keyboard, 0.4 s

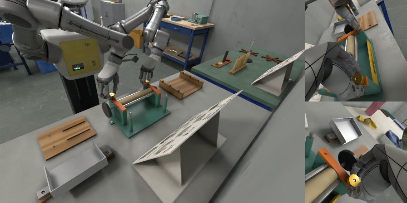R -168 421 569, 0 100 0, -50 0 -87, 28, tips 15 28 134, 26 69 136, 6 76 135, -11 43 71. L -5 423 714, 0 100 1, 49 -1 87, 26, tips 15 -28 134, 25 -72 135, 7 -68 136, -11 -43 70. Base. Camera 554, 4 62 78, 100 -7 0

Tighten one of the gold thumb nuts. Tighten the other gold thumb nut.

R> d1 f1 s1 e5 x21 thumb 1 12 -3 index -1 -7 -2 middle 0 -6 -2 ring 0 0 -4 L> e5 x18 thumb 1 -6 -2 index 0 2 -1 middle 0 4 -2 ring 0 0 -3 B 0 0 0.1
